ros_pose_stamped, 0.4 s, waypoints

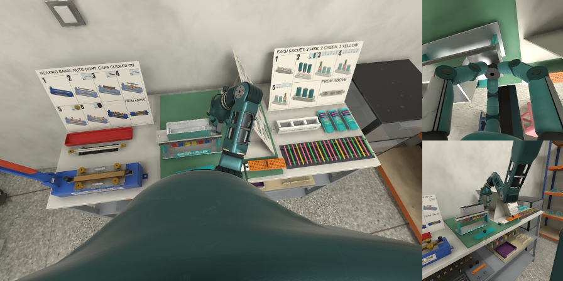R 503 -90 164, -3 10 -99, -71 -70 -5, 18, tips 0 -18 150, 15 9 150, -15 8 150. Base. Head -7 62. Camera 95 -8 823, 47 -6 -88, -12 -99 0
pose: {position: {x: 0.5033, y: -0.0898, z: 0.1635}, orientation: {x: -0.921, y: 0.385, z: 0.032, w: 0.040}}
gripper: {position: 0.0181}
thumb: {thumb_x: 0.0000, thumb_y: -0.0176, thumb_z: 0.1504}
index: {index_x: 0.0153, index_y: 0.0088, index_z: 0.1502}
middle: {middle_x: -0.0146, middle_y: 0.0084, middle_z: 0.1501}
base: {forward: 0.0000, left: 0.0000, turn_left: 0.000}
head: {pan: -0.121, tilt: 1.082}

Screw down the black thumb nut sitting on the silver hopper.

pose: {position: {x: 0.5024, y: -0.0891, z: 0.1642}, orientation: {x: -0.793, y: 0.607, z: 0.022, w: 0.050}}
gripper: {position: 0.0031}
thumb: {thumb_x: 0.0000, thumb_y: 0.0011, thumb_z: 0.1401}
index: {index_x: -0.0090, index_y: -0.0054, index_z: 0.1336}
middle: {middle_x: 0.0096, middle_y: -0.0053, middle_z: 0.1339}
head: {pan: -0.118, tilt: 1.081}
